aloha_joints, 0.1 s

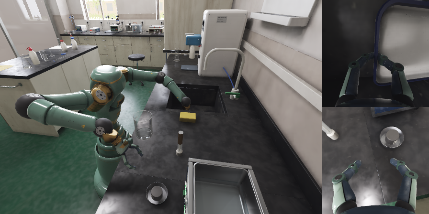R joints 51 123 -52 124 85 -32 122, 352 -425 905, 68 -12 -72, -18 -98 0, 47, tips 0 -29 96, 0 29 97. L joints 93 25 -119 61 -83 55 37, 529 155 650, 10 0 -99, 99 0 10, 0, tips 0 4 95, 0 -4 96. Torso joints 224. Camera 504 -771 1378, -15 82 -55, 99 17 -1
[1.629, 0.428, -2.078, 1.068, -1.457, 0.956, 0.652, 0.00, 0.000, 0.004, 0.095, 0.000, -0.004, 0.096, 0.893, 2.153, -0.901, 2.169, 1.488, -0.556, 2.129, 0.57, 0.000, -0.029, 0.096, 0.000, 0.029, 0.097, 0.224]

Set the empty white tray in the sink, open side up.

[1.591, 0.408, -2.073, 1.016, -1.456, 0.936, 0.628, 0.00, 0.000, -0.022, 0.072, 0.000, 0.031, 0.059, 0.892, 2.152, -0.901, 2.169, 1.487, -0.555, 2.130, 0.57, 0.000, -0.030, 0.096, 0.000, 0.029, 0.097, 0.225]
